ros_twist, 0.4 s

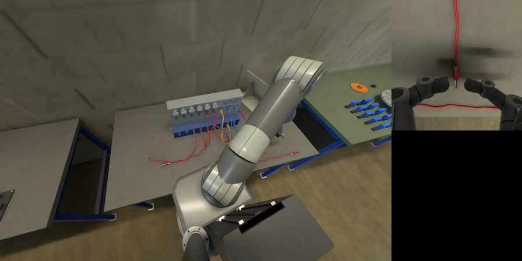R 238 -528 871, -1 -5 -100, -16 -99 5, 23, tips 0 -24 158, 30 124 157, 0 22 160, -30 125 157. Base. Head -24 56. Camera 4 127 1698, 51 -22 -83, -40 -91 0

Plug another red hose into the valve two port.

twist: {linear: {x: 0.001, y: -0.001, z: -0.023}, angular: {x: -0.01, y: -0.02, z: 0.05}}
gripper: {position: 0.019}
thumb: {thumb_x: 0.000, thumb_y: 0.008, thumb_z: -0.001}
index: {index_x: 0.000, index_y: 0.000, index_z: 0.000}
middle: {middle_x: 0.000, middle_y: -0.004, middle_z: -0.001}
ring: {ring_x: 0.000, ring_y: -0.003, ring_z: 0.001}
cmd_vel: {linear: {x: 0.000, y: 0.000}, angular: {z: 0.000}}
head: {pan: 0.00, tilt: 0.00}
